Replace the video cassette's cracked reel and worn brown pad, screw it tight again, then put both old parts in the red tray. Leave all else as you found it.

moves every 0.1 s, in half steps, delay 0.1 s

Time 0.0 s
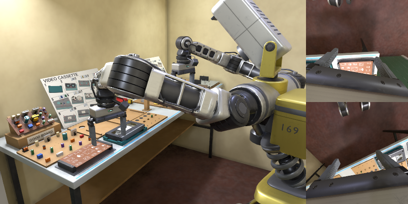C517 R533566515500600500424500435110e597539533 L457591438500600500424500435110e485521373

hold
R500496500 L500496500
R500484500e500484500 L500484500e500484500
R500468500e500468500 L500468500e500466500
R500456500e500458500 L500456500e500458500
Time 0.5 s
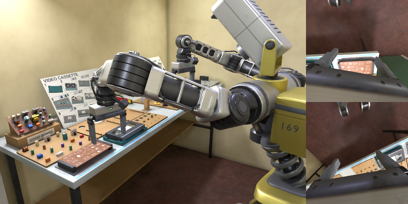C517 R533562515500600500424500435110e597535533 L457587438500600500424500435110e485518373

R500448500e498452498 L500448500e502456498
R500452500e498456498 L500452500e502458500
R500462500e500462500 L500460500e500462500
R500466500e500464500 L500466500e498462500
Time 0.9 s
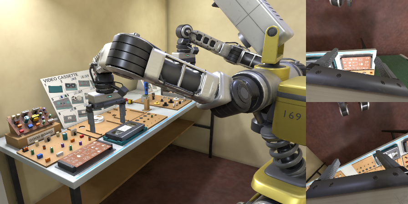C517 R533552515500600500424500435110e597525533 L457576438500600500424500435110e485508373

R500460500e500458500 L500462500e500458500
R500458500e500458500 L500458500e500458500
R500458500e500458500 L500458500e500460500
R500466500e502464500 L500466500e500462500
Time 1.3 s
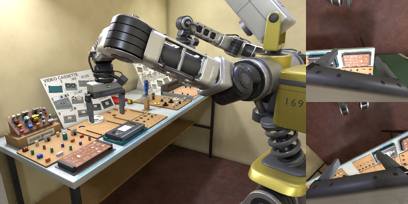C517 R533543515500600500424500435110e597516533 L457567438500600500424500435110e485499373

R500480500e502472502 L500480500e498468502
hold
hold
hold
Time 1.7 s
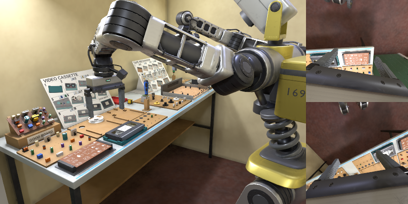C517 R533541515500600500424500435110e598513533 L457565438500600500424500435110e485495373

R500496500
hold
L500498500
R502500502500502500500
R503500504500508500500
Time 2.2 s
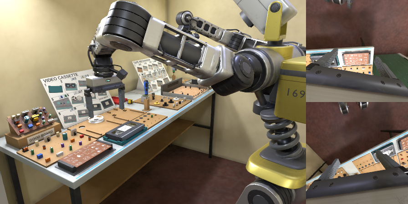C517 R533540515500600500424500435110e598513533 L457565438500600500424500435110e485495373

R505502509500514500500
R508504513500522500500
R512504518500528500500
R516504520500534502500
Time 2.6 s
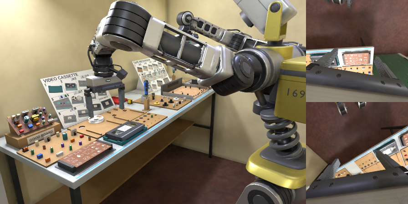C517 R535541518500600500416500446110e600513535 L457565438500600500424500435110e485495373

R519504523500540502500
R521506525500544500500
R523508527500550500500
R526508531500556500500
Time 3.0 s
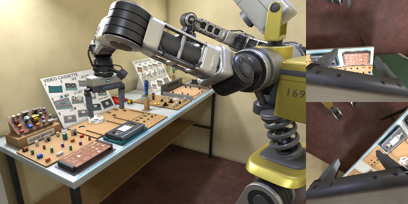C517 R539542523499600500403499476110e606514537 L457565438500600500424500435110e485495373

R530508532500560500500
R534510532500564502500
R536510533500568502500
R538512535500572500500
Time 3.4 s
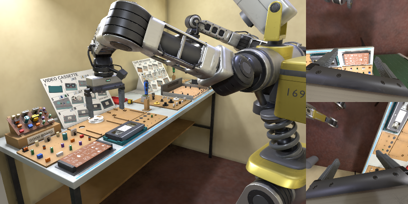C517 R546544530498600501403498523110e615516541 L457565438500600500424500435110e485495373

R540512533500574500500
R543512531498576500500
R545514532498578502500e549504508
R547514530500580500500e556500505
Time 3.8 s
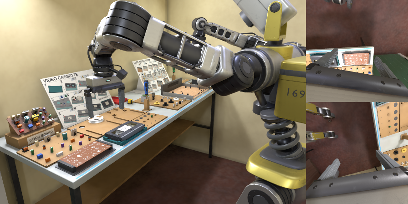C517 R555547537498600501432498573110e625518543 L457565438500600500424500435110e485495373

R549514528500580500500
R547514526498580500500
R547514524498578500500
R550516522498578500500
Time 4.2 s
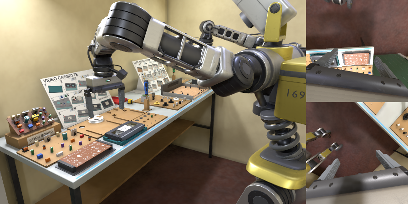C517 R566550544498600501487499599110e636519543 L457565438500600500424500435110e485495373

R548514518500576500500
R546514516500574500500
R545514514498572500500
R543514511498568500500
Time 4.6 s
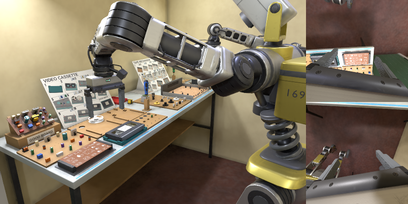C517 R577554548499600501544499590110e647521542 L457565438500600500424500435110e485495373

R541512511498562500500
R537512509500558500500e535496490
R534510506500554500500
R532508504498550500500
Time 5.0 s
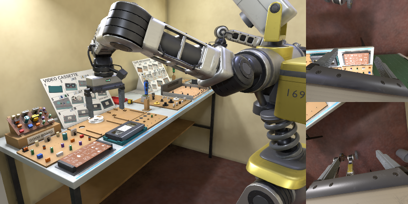C517 R586556550499600501580500560110e656521540 L457565438500600500424500435110e485495373

R528510503498544498500
R524508503500538498500
R522506503500532500500
R516504500500526500500
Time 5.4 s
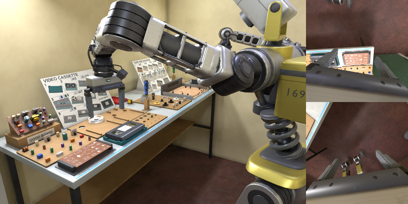C517 R592558550500600501595500531110e661522538 L457565438500600500424500435110e485495373

R512504499500518500500
R508504501500512500500
hold
R502500500
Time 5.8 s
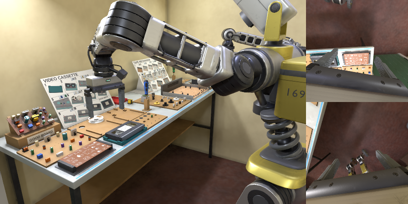C517 R594559550500600501598500518110e663523537 L457565438500600500424500435110e485495373

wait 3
L500500498
L498498496500502500500
L497496490
L496494483500504502500e506498487
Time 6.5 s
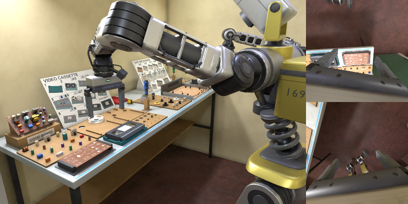C517 R594559550500600500598500518110e663523537 L457564437500600500423500436110e485496372

L497494477500508502500e508496483
L495492473498510502500e509500479
L496492467498510502500e511504475
L496492463498512500500e512506471
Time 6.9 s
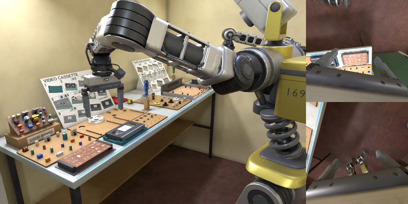C517 R594559550500600500598500518110e663523537 L456563432499600499420498441110e487496367

L499494462498514500500e512508469
L503496462500516500500e514510467
L505498462500520500500e514514465
L507498463500522498500e514518465
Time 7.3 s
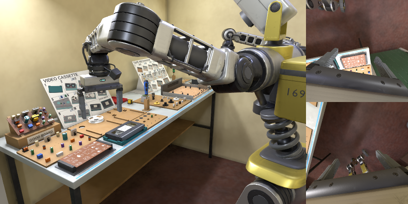C517 R594559550500600500598500518110e663522537 L456562423498600499413498450110e490498359

L510502465500524496500e512522469
L514506469500526496500
L517508476500528496500
L518510482500532496500e507532477
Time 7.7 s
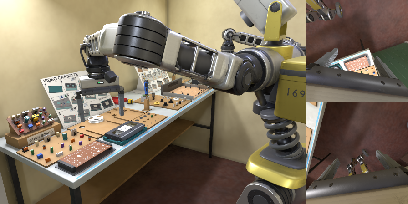C517 R594559550500600500598500518110e663522537 L458562416501600501405501468110e493504352

L520512486502534496500e505538478
L521512492502536496500e502538482
L522512499502538496500e497538492
L524512505502540498500e497538494
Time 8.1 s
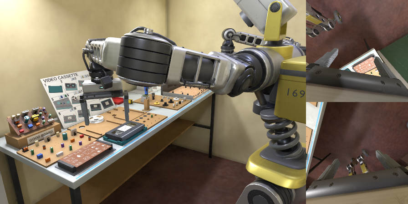C517 R594559550500600500598500518110e663522537 L463565414504600502400504495110e493512348

L523510511502540498500e494536497
L523506513502540498500e492534501
L520506517502542500500e489532505
L518504518502540502500e487528510
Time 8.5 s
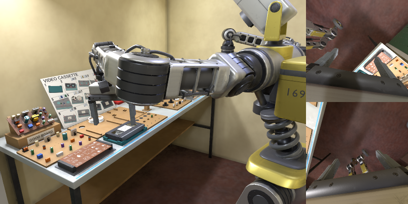C517 R594559550500600500598500518110e663522537 L468567416506600502404505527110e492520349

L518502518502538502500e487522510
L516498518502538502500e486518512
L516496518500536502500
L512496516500532504500
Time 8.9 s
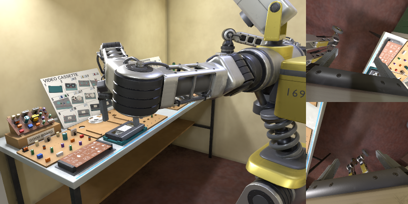C517 R594559550500600500598500518110e663523537 L472567420504600502416503554110e489524351

L510498513500528504500
L508496513500524504500
L507496511500520504500
L505496509500516502500e495502507
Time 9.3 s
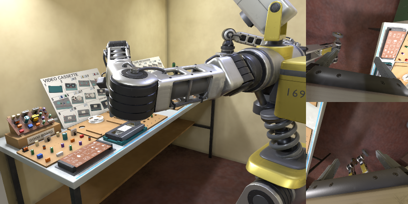C517 R594559550500600501598500518110e663523537 L474566423501600501429500571110e487526354

L505496507498512502500
L503498504498508502500
hold
hold
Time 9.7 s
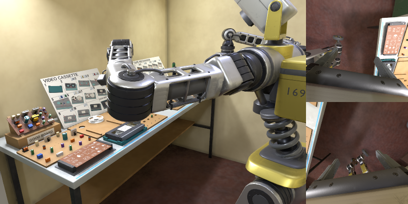C517 R594559551500600500598500518110e663522537 L475565425500600500435500576110e486527356

hold
B504500503
B517500513
B531501524
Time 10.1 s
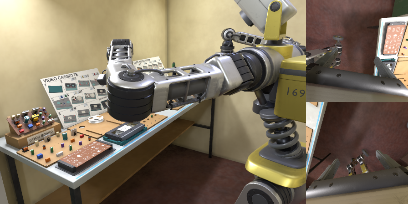C517 R591559552499600501598501520110e659522540 L473565424500600500434500575110e485527356

R493502505 L494504503 B539501530
L496502500 B536501528
B524500518
R504498497500502500500 L504498498 B511500506
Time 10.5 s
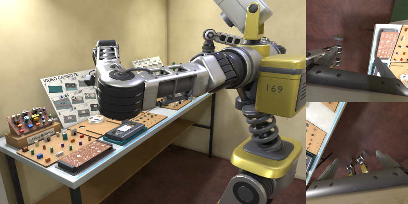C517 R569559563500600500596500528110e639522556 L462566426501600500428501570110e481527358

B509500500
R502500498500500500500 B519500499
B534500500
B546500500
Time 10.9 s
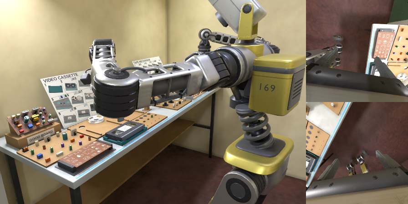C517 R564559568500600500596500527110e633522562 L457565432500600500428500570110e475527364

L498502502500500500500 B554500500
B559500500
B561500500
B561500500
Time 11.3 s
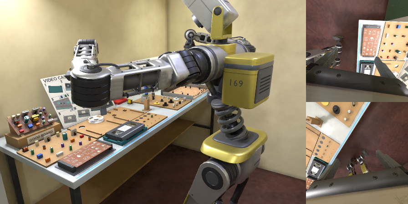C517 R545559586500600500596500527110e615522580 L439565450500600500428500570110e457526382

B557500500
B551500500
B542500500
B531500500
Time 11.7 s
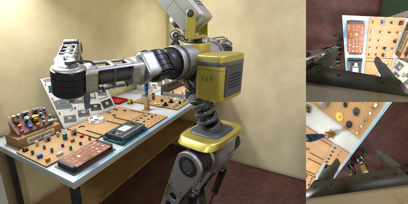C517 R528559603500600500596500527110e598522596 L422565466500600500428500570110e440527398

B519500500
L502498498 B508500502
B508500512
B517501529
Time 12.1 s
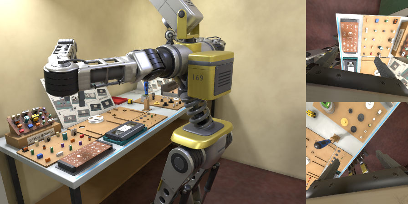C517 R523559606500600500596500529110e592522601 L418565468500600500427500569110e437527401

L496502500 B528501546
R492502503 B533501553
B532501551
B525501539
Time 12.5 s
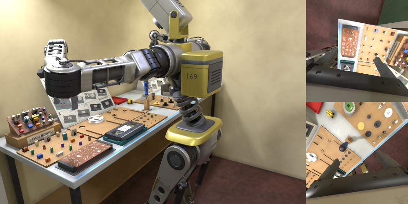C517 R493559611500600500590500543110e563522615 L411565458500600500418500557110e440526394

B513501521
hold
R508498499 L504498500
hold
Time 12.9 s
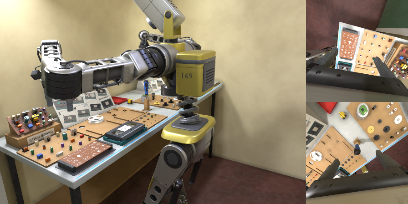C517 R487559611500600500589500546110e556522618 L409565455500600500416500554110e441526393

hold
hold
R500500500
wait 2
R498516496500500500481
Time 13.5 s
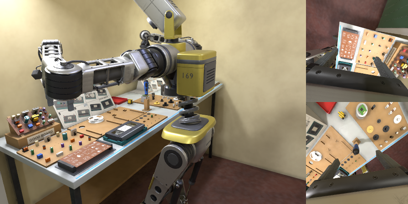C517 R487559611500600500589500546110e556522618 L409565456500600500416500554110e441527393

R497532494500500500460
R497542492500500500464
R497548492500500500483
R499556494
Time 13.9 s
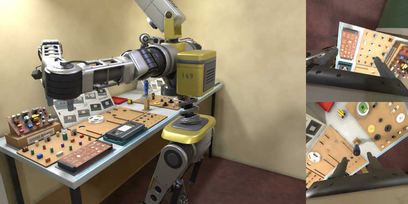C517 R486566609500600500589500546052e557525618 L409565456500600500416500554110e441527393

R500564496500500500496
R500570500
R500572502500500500497
R500566502
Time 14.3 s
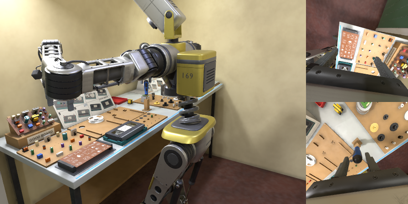C517 R486581609501600500589499546046e557529618 L409565456500600500416500554110e441527393

R500556500500500502496
R500538498
R502522498
R500510498
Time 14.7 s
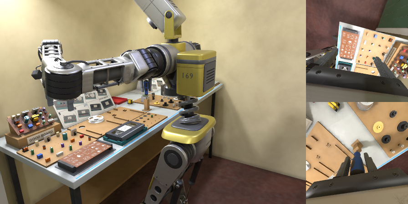C517 R486592609500600500589500546042e558532618 L409565456500600500416500554110e441527393

R500504500
hold
R500500500500500500460
R500500500500500500460
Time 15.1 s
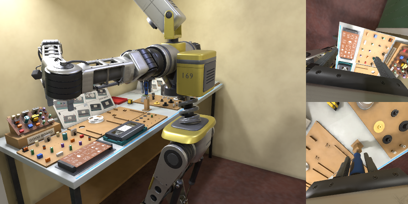C517 R486593609500600500589500546039e558532618 L409565456500600500416500554110e441527393

R500500500500500500475
hold
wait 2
R500482498
R500462498
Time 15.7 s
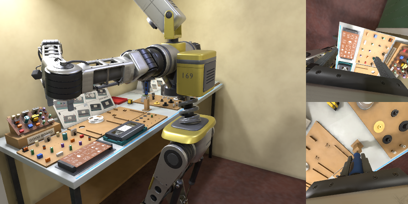C517 R486591609500600500589500546025e558531618 L409565456500600500416500554110e441527393

R500446498
R500436498
R499426494e492472503
R496424483
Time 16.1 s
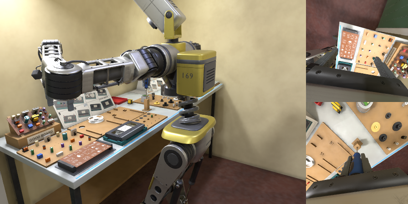C517 R486578608500600501589500546025e558527618 L409565456500600500416500554110e441527393

R488450452
R483480425498502500500
R483496409500504498500
R484504401
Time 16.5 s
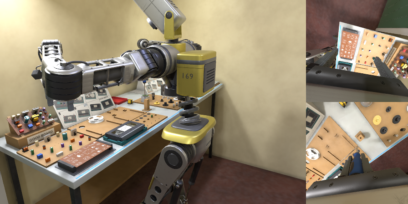C517 R483571593500600501590500544025e550525619 L409565456500600500416500554110e440527393

R482506399498502500500
R480504399
R480504397500502500500
R480504397500504500500
